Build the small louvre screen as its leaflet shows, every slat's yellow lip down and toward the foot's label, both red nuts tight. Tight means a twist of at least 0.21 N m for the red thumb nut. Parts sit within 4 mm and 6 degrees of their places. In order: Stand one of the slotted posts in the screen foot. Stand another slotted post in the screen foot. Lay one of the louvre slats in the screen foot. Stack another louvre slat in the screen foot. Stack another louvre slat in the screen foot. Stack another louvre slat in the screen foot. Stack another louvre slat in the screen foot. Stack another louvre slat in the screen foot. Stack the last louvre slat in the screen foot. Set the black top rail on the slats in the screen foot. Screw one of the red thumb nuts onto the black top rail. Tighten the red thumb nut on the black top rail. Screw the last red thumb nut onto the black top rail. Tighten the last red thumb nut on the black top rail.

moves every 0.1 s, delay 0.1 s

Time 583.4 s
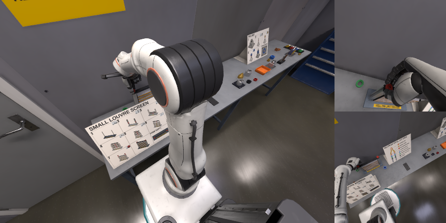C552 R441637404501600500475500597016t521548676i533582677m509588678r485561580l469559572e506533293 E466552

R502499500500507500500
R502499500500508500500
R502499500500509500500
R503499500500509500500
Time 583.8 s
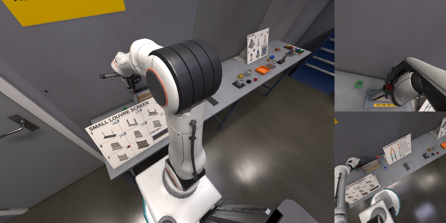C552 R441637404501600500484500599016t521548676i534582677m509588678r485561579l469560572e505533293 E466552

R503499500500508500500
R503499501500507500500
R503499501500506500500
hold
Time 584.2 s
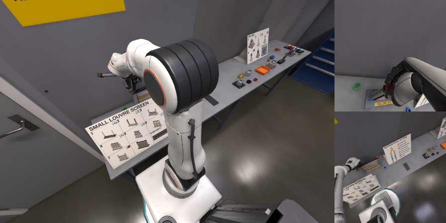C552 R441637404500600501494499600016t520547676i534581677m509588678r485561579l469560572e504533293 E466552

R503499501t508533488i498491497
hold
hold
R502499501500504500500
R502499501500507500500
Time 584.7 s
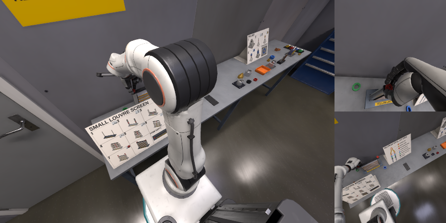C552 R441637404501600501495499600016t520548676i534581677m509588678r485561579l469560572e504533294 E466552

R502499501500509500500
R502499501500509500500
R503499501500509500500
R504499500500508500500t502530488m499478490
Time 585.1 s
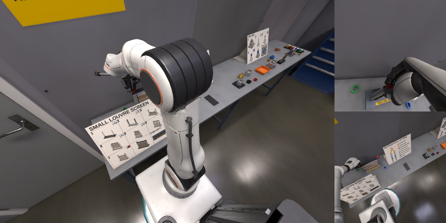C552 R440637404500600501508499600013t526550676i533579676m509588678r485561579l469560572e502534295 E466552

R504499500499507499500
R504499499499505499500
R504499499500503500500
R504499499500502500500t502531488i498494498
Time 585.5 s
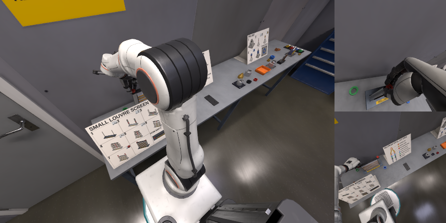C552 R441637404501600501515499599013t525549676i533579676m510589678r485561579l469560572e501534295 E466552

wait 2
Rt501516495i499497499m498488495
Rt501500500i501500500m500499500
Rt500499500i500501500m500501500
Rt500499500i500502500m501501500
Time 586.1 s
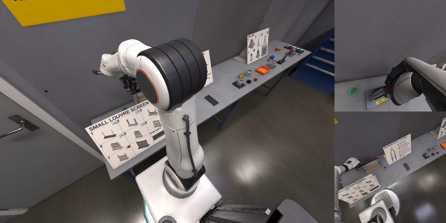C552 R441637404501600501516499599017t524547677i534580677m510590679r485561579l469560572e501534296 E466552

Rt500499499i499502499m500502499
Rt500499499i500502499m500503499
Rt498492500i500511501m500507500r500497504l501497503
Rt497484500i501519501m499512500r500496505l500498504
